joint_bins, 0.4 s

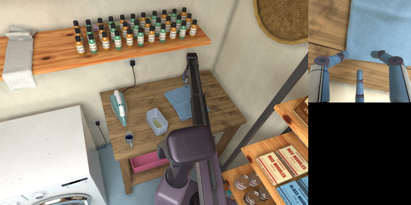R joints -25 272 269 -3 -94 -96, 929 395 62, -4 -8 -100, -52 85 -5, 62, tips 0 -39 147, 34 19 147, -33 20 147. Torso joints 667. Camera -288 156 1250, 59 25 -77, 44 -90 4

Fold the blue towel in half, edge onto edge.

128 127 127 128 128 128 111 128 128 128 128 128 128 128 128 128 128
